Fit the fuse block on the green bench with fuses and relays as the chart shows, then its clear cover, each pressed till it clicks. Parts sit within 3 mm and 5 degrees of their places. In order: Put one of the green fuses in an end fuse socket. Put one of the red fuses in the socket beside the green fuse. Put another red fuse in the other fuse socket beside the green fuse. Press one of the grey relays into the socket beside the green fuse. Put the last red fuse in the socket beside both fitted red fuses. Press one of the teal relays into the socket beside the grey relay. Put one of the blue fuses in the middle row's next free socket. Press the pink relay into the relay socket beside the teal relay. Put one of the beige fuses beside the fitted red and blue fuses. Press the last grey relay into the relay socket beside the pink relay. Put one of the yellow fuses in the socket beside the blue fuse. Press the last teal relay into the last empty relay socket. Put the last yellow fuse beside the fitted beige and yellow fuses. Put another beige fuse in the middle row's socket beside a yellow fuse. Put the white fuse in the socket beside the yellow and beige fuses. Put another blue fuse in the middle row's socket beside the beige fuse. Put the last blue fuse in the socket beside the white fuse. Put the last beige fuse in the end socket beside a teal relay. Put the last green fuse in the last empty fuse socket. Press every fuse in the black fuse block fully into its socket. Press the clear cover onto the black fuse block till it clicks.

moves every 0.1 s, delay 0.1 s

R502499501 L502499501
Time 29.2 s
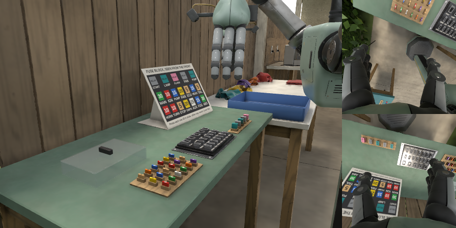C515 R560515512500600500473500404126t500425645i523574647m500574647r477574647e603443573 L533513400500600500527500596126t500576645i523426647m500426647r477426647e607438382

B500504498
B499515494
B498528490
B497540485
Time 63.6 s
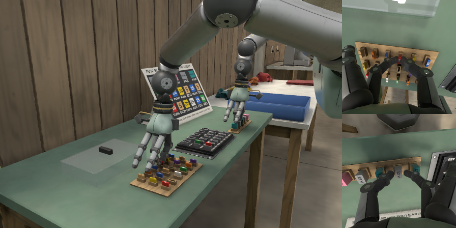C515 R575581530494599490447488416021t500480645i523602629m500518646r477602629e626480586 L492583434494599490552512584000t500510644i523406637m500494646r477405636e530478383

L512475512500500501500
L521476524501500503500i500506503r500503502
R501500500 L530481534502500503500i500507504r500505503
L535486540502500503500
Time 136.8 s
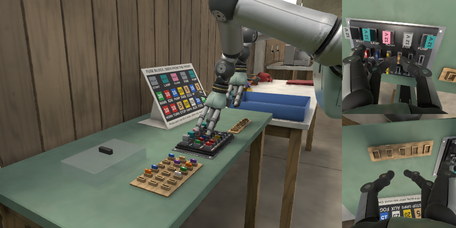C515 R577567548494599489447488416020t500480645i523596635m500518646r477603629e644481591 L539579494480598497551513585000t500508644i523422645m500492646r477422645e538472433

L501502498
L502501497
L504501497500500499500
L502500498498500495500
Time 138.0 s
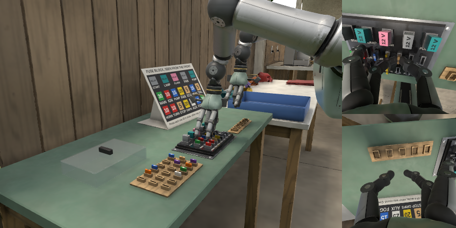C515 R577567548494599490447488416020t500480645i523596635m500518646r477603629e644481591 L539582494493599490552512584000t500508644i523422645m500492646r477422645e538476435

L500503498t500489495m500519490
L500501498t500501500m500501500
L501500498m500499500
L501497498
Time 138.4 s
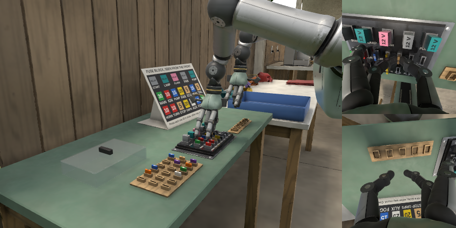C515 R577567548494599489447488416020t500480645i523596635m500518646r477603629e644481591 L539582494493599490552512584000t500509644i523422645m500491647r477422645e538475435

L500489497t500500499
L498480494500500500500t500501500m500500499
L492479480t500502499m500498499
L486482465t500503500i500493497m500497500r500493497
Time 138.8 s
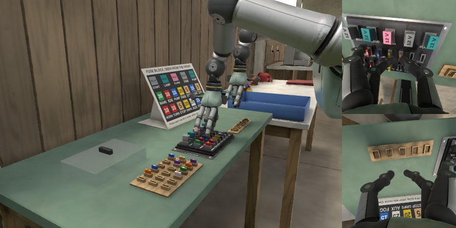C515 R577567548494599489447488416020t500480645i523596635m500518646r477603629e644481591 L538577493493599490552512584002t500510644i523422645m500491646r477422645e538473433

L481489455t500503501i500486492r500485492
L480493453t500503501i500486492m500498501r500483490e492492459
L481496454i500487492r500485490e494493459
L483497455i500488491r500489491e496495460
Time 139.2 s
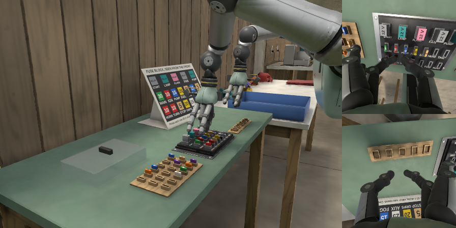C515 R577567548494599489447488416020t500480645i523596635m500518646r477603629e644481591 L529572473493599490552512584008t500513645i523409638m500488646r477408637e534467411

L483498454i500490492r500492494
L481498453r500495496
L481500453
L481502453
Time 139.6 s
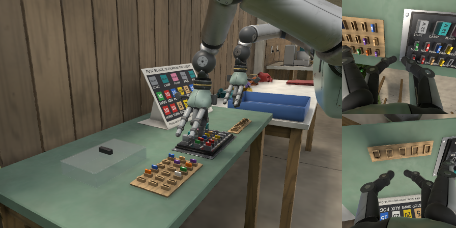C515 R577567548494599489447488416020t500480645i523596635m500518646r477603629e645481591 L521571453493599490552512584009t500514645i523399630m500487647r477397629e533467391

L481503455r500499499
L481503456e506504466
L482505456e507504468
L483507456
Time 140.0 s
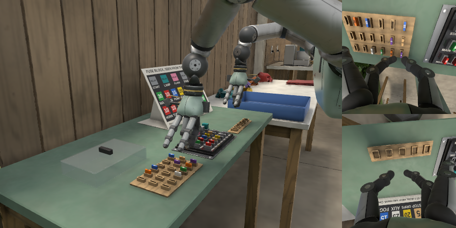C515 R577567548494599489447488416020t500480645i523596635m500518646r477603629e645481591 L512573433493599490552512584009t500514645i523398630m500487647r477399631e536469374

L483511459
L485515465
L491518478e499515487
L499518491e495518495
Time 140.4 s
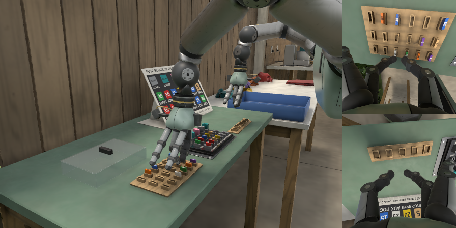C515 R577567547494599490447488416020t500480645i523596635m500518646r477603629e644481591 L505579417494599490552512584009t500514645i523398630m500487647r477399631e537474364

L501515498e494515500
L501509500
L501504500
hold
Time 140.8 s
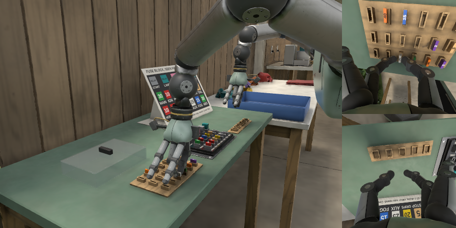C515 R577567548494599490447488416020t500480645i523596635m500518646r477603629e644481591 L505584416493599490552512584009t500514645i523398630m500487647r477399631e536479363

L501499500
hold
hold
hold
hold
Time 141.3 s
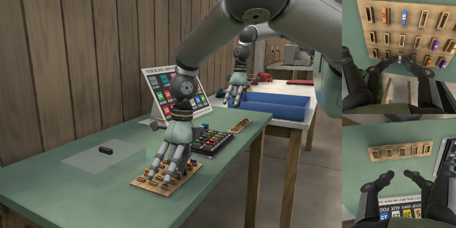C515 R577567548494599490447488416020t500480645i523596635m500518646r477603629e644481591 L505585416493599490552512584009t500514645i523398630m500487647r477399631e536479364

L502499500
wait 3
Lt500497500m500504500
Lt500495500m500505500
L501499500m500505500
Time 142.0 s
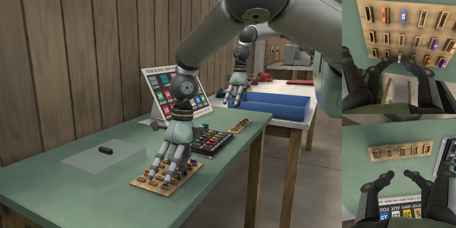C515 R577567548494599490447488416020t500480645i523596635m500518646r477603629e644481591 L505584416493599490552512584005t500513645i523398630m500490647r477399631e536478364

Lt500495500m500505500
Lt500496498m500506497r500499499
Lt500488494i500503503m500519490r500501501
Lt500480489i500506505m500531481r500504503
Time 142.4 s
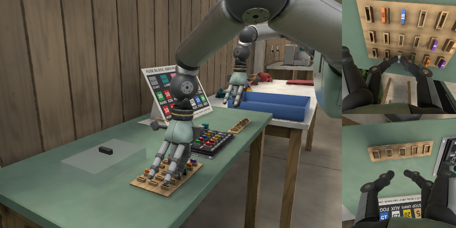C515 R577567548494599490447488416020t500480645i523596635m500518646r477603629e644481591 L505584416493599490552512584000t500510645i523398630m500492646r477399631e536478364

Lt500478487m500533478r500507506
L501497500i500506505m500533478r500507506
L501492500i500506505r500506505
L503486504i500507505r500506504
